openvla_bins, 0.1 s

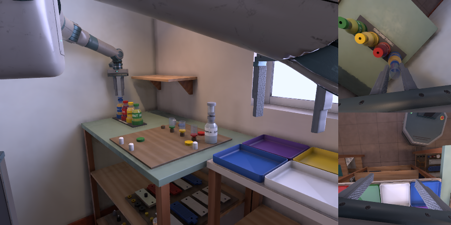R 245 11 456, 3 97 23, -43 -20 88, 128. L -335 -127 1453, 3 97 23, -100 1 7, 32. Base. Camera 374, -3 -97 -23

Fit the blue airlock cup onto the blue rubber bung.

128 128 128 128 128 128 255 128 129 128 128 128 128 54 128 128 128
